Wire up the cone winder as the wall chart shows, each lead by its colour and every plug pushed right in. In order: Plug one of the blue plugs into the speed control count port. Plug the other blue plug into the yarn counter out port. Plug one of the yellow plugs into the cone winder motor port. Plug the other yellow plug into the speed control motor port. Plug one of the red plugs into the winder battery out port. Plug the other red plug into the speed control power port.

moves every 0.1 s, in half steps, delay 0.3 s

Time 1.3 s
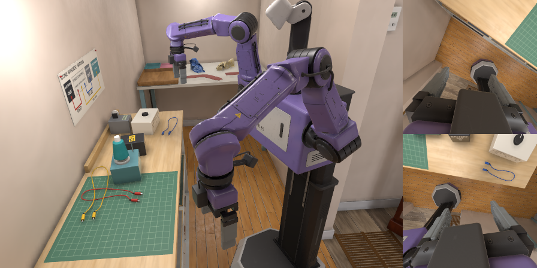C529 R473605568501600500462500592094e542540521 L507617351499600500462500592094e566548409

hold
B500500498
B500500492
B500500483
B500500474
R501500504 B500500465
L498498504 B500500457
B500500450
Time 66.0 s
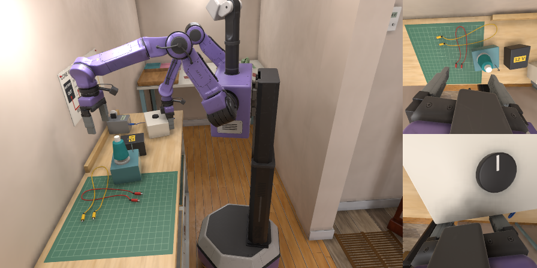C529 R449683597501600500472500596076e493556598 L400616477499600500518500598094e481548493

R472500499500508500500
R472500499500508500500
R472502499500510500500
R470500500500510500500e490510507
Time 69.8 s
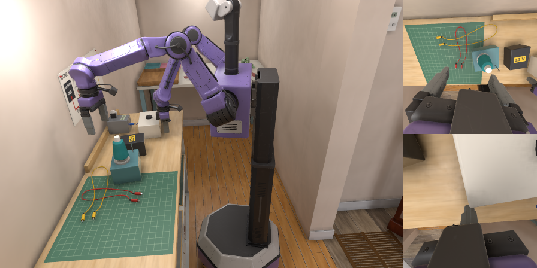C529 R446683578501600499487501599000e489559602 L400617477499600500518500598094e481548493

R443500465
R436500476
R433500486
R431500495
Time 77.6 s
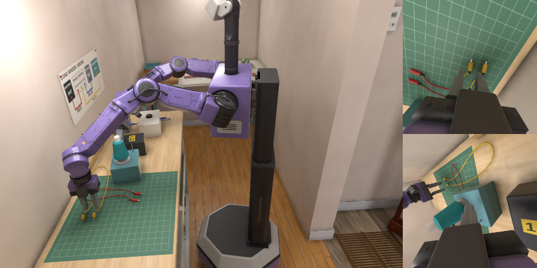C529 R401660512496571429504571570000e469596597 L391680436500600499402500483029e450585480

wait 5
L500510500500498500500
L500522500500496500500
L502540499500494500500
L500550497500492500500
L500552497
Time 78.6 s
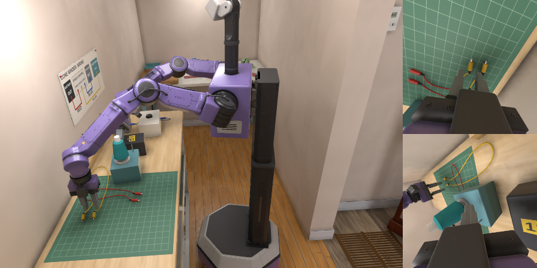C529 R401660512496571429504571570000e469596597 L390681436500600499402500482029e450585480

L500546497500494500500
hold
L500516500
hold
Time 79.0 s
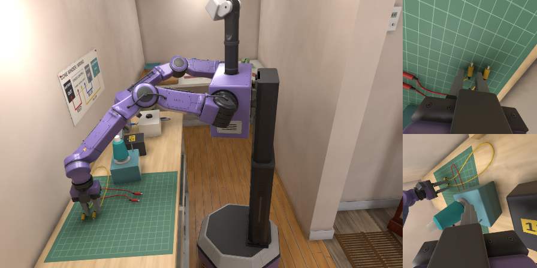C529 R401660512496571429504571570000e469596597 L391688435501600499402500479029e448589479

hold
hold
L500500500500500500471
hold
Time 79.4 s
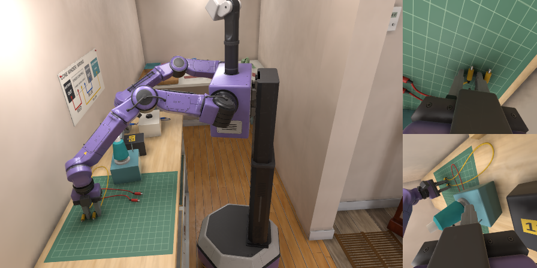C529 R401660512496571429504571570000e469596597 L390691435500600499403500478029e448591479

hold
hold
hold
hold
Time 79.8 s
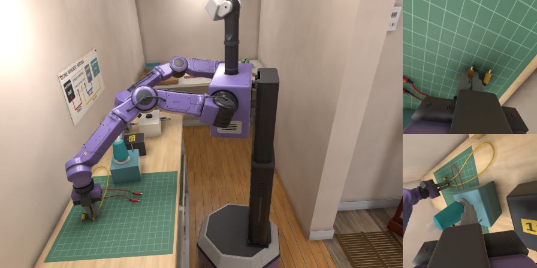C529 R401660512496571429504571570000e469596597 L390691435500600499403500478010e448591479

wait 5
L501484492
L504470479
L507456460496500501500
L512450440492500499500
L514452423489500499500
L516456409488502497500e503498475
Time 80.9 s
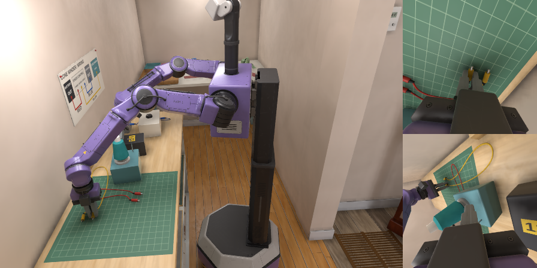C529 R400660512496571429504571570000e469596597 L391688434500600499403500478010e448591478

L516460402488502497500
L517464394486502495500
L517466391485500497500
L519468387485500497500
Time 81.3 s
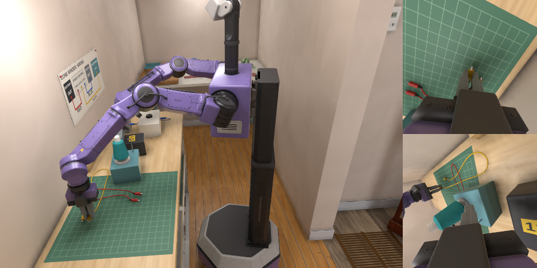C529 R401660512496570429504571570000e469596597 L393681423501600494402500478010e449588475

L522468390486502498500
L524468391485502497500
L527468394483502498500
L528468395480502497500
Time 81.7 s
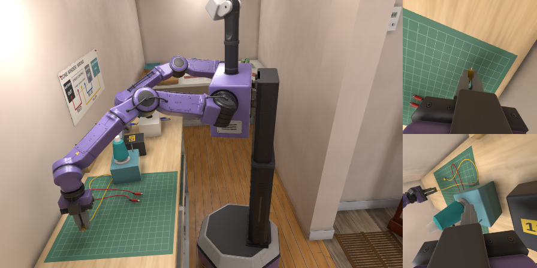C529 R401660512496571429504571570000e469596597 L395676406503599487402500478010e450590469

L528466395480502497500
L529466397480502497500
L531466396479502496500
L531468396479502496500
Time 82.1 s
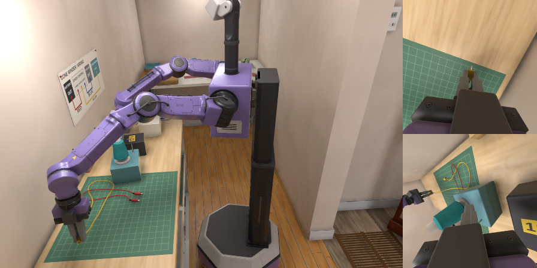C529 R401660512496571429504571570000e469596597 L399672390504598479402500480010e451592461

L532470394479502496500
L532470394480502497500
L532470394480504497500
L533470399480504497500
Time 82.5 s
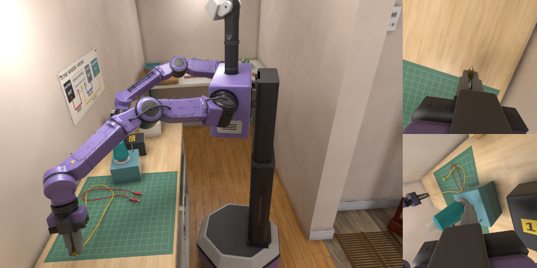C529 R401660512496571429504571570000e469596597 L404667375506595469402500481010e453594454

L530474411480502497500
L527478426483502498500
L518486451
hold
